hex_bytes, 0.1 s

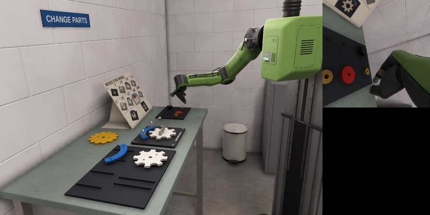R 122 420 1518, 42 84 33, -42 -14 89, 1, tips 16 35 125, 16 59 125, 6 44 74, -10 40 66. Base. Camera 512, -1 29 96, 100 5 0

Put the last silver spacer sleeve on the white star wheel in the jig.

7E77FB8057FF80B801FB78008008008008008008008008008008008008AC80181C
